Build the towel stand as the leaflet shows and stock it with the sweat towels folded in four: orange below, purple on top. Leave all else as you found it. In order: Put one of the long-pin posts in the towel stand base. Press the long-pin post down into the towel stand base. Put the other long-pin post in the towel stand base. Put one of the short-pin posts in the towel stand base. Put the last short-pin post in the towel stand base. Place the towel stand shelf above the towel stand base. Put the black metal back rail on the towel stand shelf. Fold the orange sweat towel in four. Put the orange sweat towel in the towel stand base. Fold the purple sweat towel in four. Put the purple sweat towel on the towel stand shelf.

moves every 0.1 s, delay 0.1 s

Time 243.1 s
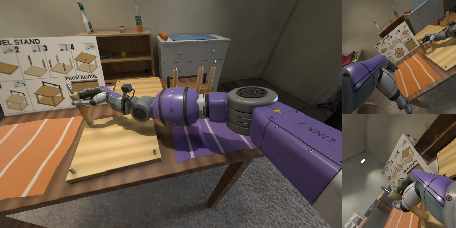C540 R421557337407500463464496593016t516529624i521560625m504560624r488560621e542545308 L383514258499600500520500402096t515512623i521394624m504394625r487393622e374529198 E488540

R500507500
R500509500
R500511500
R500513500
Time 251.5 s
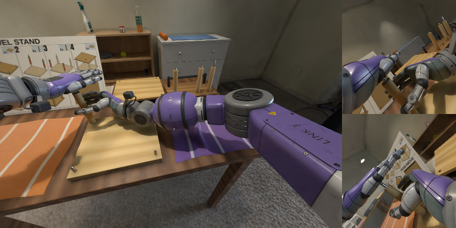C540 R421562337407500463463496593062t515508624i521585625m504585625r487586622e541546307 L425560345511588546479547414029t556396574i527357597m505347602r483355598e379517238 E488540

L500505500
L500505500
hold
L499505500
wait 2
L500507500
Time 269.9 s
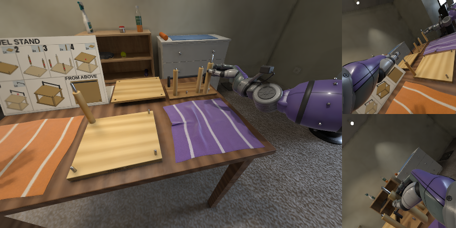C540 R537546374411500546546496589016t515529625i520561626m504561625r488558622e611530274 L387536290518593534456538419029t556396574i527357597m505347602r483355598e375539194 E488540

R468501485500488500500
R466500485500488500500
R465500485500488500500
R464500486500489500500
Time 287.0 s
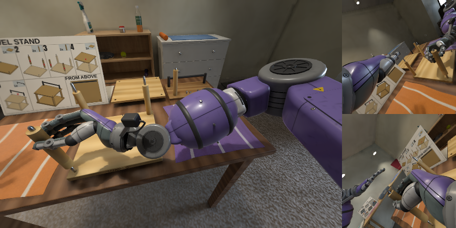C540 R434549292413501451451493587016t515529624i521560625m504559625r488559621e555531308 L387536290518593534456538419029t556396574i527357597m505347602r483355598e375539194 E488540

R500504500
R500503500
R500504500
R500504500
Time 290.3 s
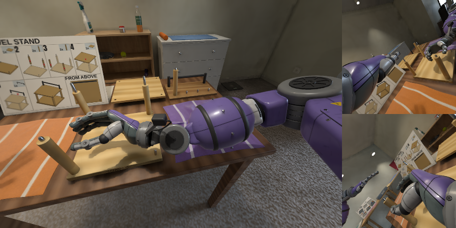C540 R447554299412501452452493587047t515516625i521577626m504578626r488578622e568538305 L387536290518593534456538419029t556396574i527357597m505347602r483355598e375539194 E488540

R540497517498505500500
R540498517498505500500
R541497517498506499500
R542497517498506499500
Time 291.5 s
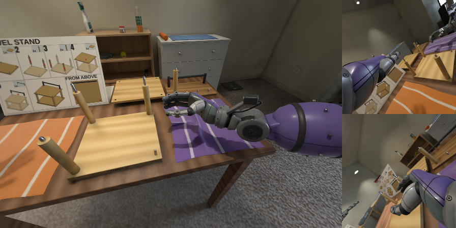C540 R498553325402500481481500598047t515516625i521577626m504578626r488578622e610537275 L387537290518593534456538419029t556396574i527357597m505347602r483355598e375539194 E488540

R537503528500513500500
R534504529500513500500
R530504530500513500500
R525503531500513500500
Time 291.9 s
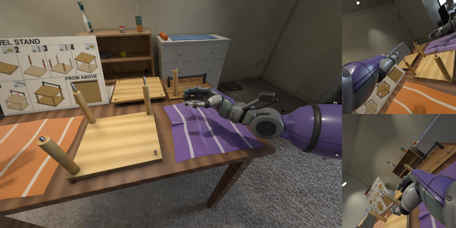C540 R513554337400500500501500600047t515516625i521577626m504578626r488578622e614537267 L387537290518593534456538419029t556396574i527357597m505347602r483355598e375539194 E488540

R517503532501514500500
R512503534501515500500e493499513
R508504536501515500500
R505504539502515500500
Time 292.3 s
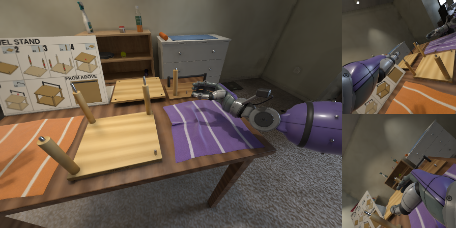C540 R520555352402500521521499598047t515516625i521577626m504578626r488578622e613537269 L387536290518593534456538419029t556396574i527357597m505347602r483355598e375539194 E488540

R502505543502515500500
R500504545502515499500
R497504540501514499500
R495503532501511500500
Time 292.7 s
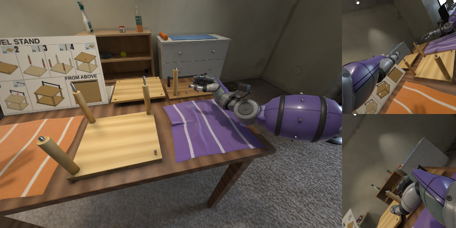C540 R521557372410500543543496590047t515516625i521577626m504578626r488578622e604538282 L387536290517593534456538419029t556396574i527357597m505347602r483355598e375539194 E488540

R494502520501507500500
R493501512
R491500509500502500500
R487500511500502500500
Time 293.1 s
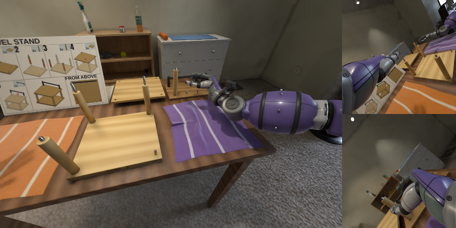C540 R519558379412499548548495587047t515516625i521577626m504578626r488578622e600539286 L387536290517593534456538419029t556396574i527357597m505347602r483355598e375539194 E488540

R486501512500502500500e484498513
R486501511e484498513
R486500511500501500500
R486501510
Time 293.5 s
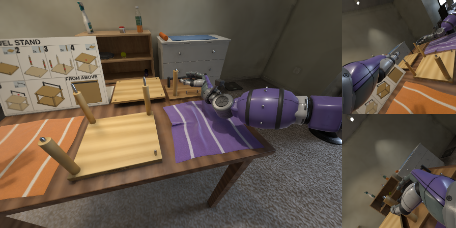C540 R513559384413499550550495586047t515516625i521577626m504578626r488578622e594539292 L387537290517593534456538419029t556396574i527357597m505347602r483355598e375539194 E488540

R485499510
R485500509
R487500507
R489500505
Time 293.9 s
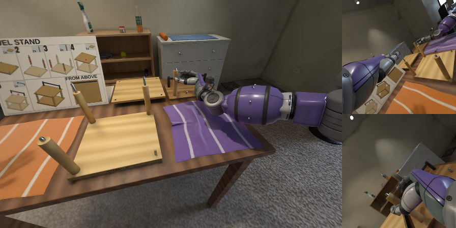C540 R507558388414499550550495586047t515516625i521577626m504578626r488578622e588539296 L387537290517593534456538419029t556396574i527357597m505347602r483355598e375539194 E488540

R491499504
R494500503
hold
hold
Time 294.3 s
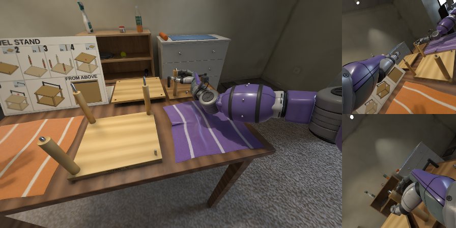C540 R504558390414499550550495586047t515516625i521577626m504578626r488578622e584540298 L387537290518593534456538419029t556396574i527357597m505347602r483355598e375539194 E488540

R500500500
hold
Rt500504500i500497500m500496500r500497500
Rt500506500i500494500m500494500r500495500
Rt500506500m500494500r500495500
Rt500506500i500494500m500494500r500495500
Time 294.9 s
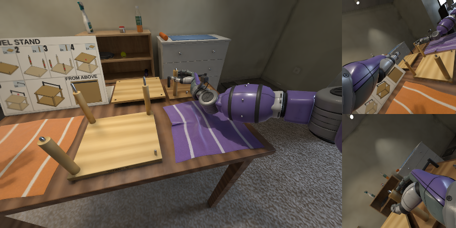C540 R504558390414499550550495586038t515520625i521573626m504574626r488575622e584540298 L387537290518593534456538419029t556396574i527357597m505347602r483355598e375539194 E488540

Rt500505500i500494500m500494500r500495500
Rt500505500i500494500m500494500r500495500
Rt499506500i500494500m500494500r500495500
Rt499506500i500494500m500494500r500495500
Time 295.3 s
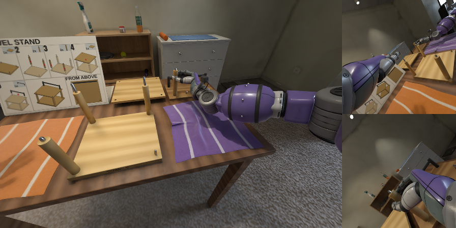C540 R504558390414499550550495586025t516526625i521566626m504566626r488569622e584540298 L387537290518593534456538419029t556396574i527357597m505347602r483355598e375539194 E488540

Rt500506499i500494499m500494499r500495500
Rt500501499i500498499m500494499r500495500
Rt500506498i499496499m500498499r500493500
Rt501514496i499493498m500498498r500493500
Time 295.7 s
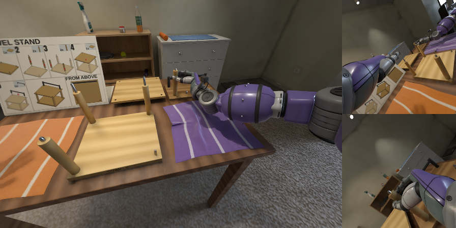C540 R504558390414499550550495586019t515528625i522562625m504561626r488562622e584540298 L387537290518593534456538419029t556396574i527357597m505347602r483355598e375539194 E488540

Rt502521494i499490497m500496498
Rt502522493i500489496m500495498r500496499
Rr500495498
hold
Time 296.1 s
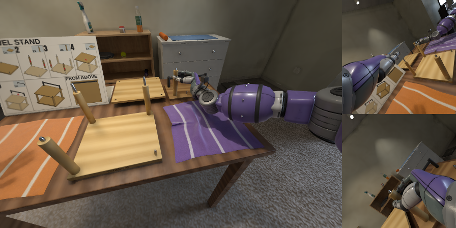C540 R504558390414499551550495586016t515530624i521561625m504561625r487560623e584540298 L387537290518593534456538419029t556396574i527357597m505347602r483355598e375539194 E488540

Rt501520494r501495498
Ri499490497
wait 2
R500498500
R500496500
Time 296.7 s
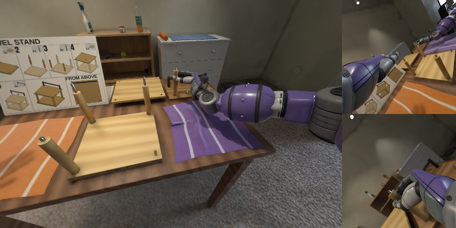C540 R504558390414499550550495586016t515530625i521561625m504561625r488560622e584540298 L387537290518593534456538419029t556396574i527357597m505347602r483355598e375539194 E488540

R499493500
R499491499
R499490500
R499490500
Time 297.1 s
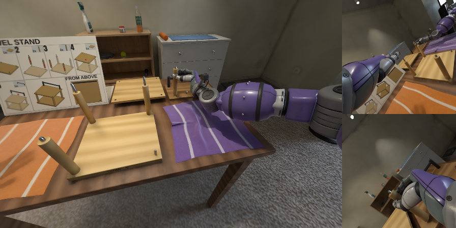C540 R504556390414499550550495586016t515530625i521561625m504561625r488560622e585538298 L387537290518593534456538419029t556396574i527357597m505347602r483355598e375539194 E488540

R499489500
R501489498
R503489491
R506489483
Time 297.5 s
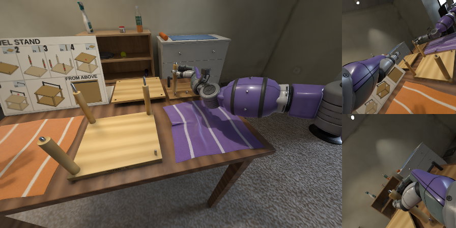C540 R503551389414499550550495586016t516530625i521561626m504561625r488559622e585536298 L387537290518593534456538419029t556396574i527357597m505347602r483355598e375539194 E488540

R507490474500498500500
R507491469500494500500
R506494467501490500500
R505495468501488500500
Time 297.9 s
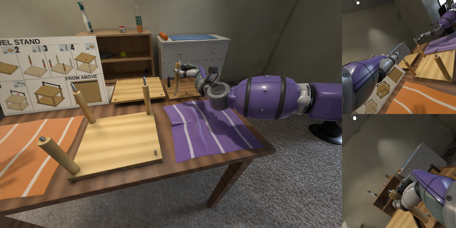C540 R506547379412500547547496588016t516530625i521561626m504561625r488559622e593533293 L387537290518593534456538419029t556396574i527357597m505347602r483355598e375539194 E488540

R503496468500487500500
R502496469501486500500
R501498469501486499500
R501500469501486499500
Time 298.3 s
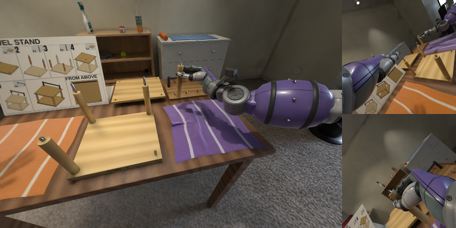C540 R507545363404499529529494596016t516530625i521561626m504561625r488559622e604534282 L387537290518593534456538419029t556396574i527357597m505347602r483355598e375539194 E488540

R500500468500486500500t499520494m500496499r500495498
R499500467500486500500
R497500467500486500500e511505484
R495500467500487500500
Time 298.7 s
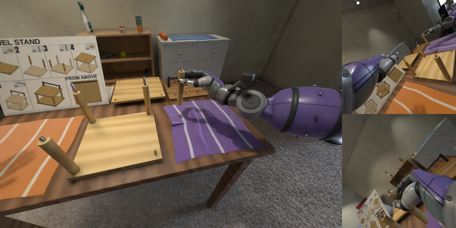C540 R507545351401500512512494599016t515530625i521561626m504561625r487559622e609537277 L387537290518593534456538419029t556396574i527357597m505347602r483355598e375539194 E488540

R491500466500487500500
R488501464500486500500
R485500464500486500500
R483500463500486500500
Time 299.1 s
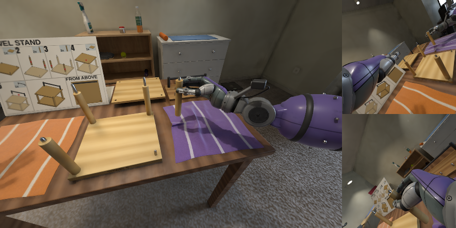C540 R504546336400500492492494600016t515530625i521561626m504561625r487559622e612539272 L387537291518593534456538419029t556396574i527357597m505347602r483355598e375540194 E488540

R483499464501486501500
R483501465500487501500
R480503465500488500500
R479505466500489500500
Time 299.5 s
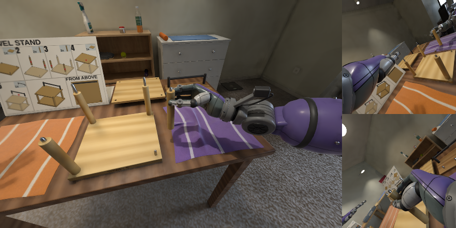C540 R497546320404499473473493596016t515530625i521561626m504561625r487559622e612538272 L387537291518593534456538419029t556396574i527357597m505347602r483355598e375539194 E488540

R480506470500490500500
R483506476500492500500
R488504484500494500500t498520493r501495498
R492503489500496500500
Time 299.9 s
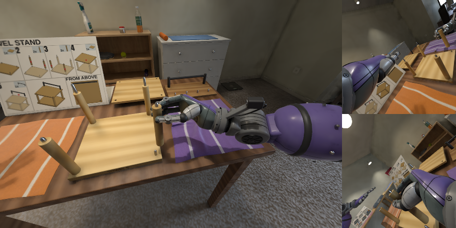C540 R489548307408499460460494592016t515530625i521561626m504561625r487559622e609539276 L387537291518593534456538419029t556396574i527357597m505347602r483355598e375539194 E488540

hold
R498500498
hold
hold
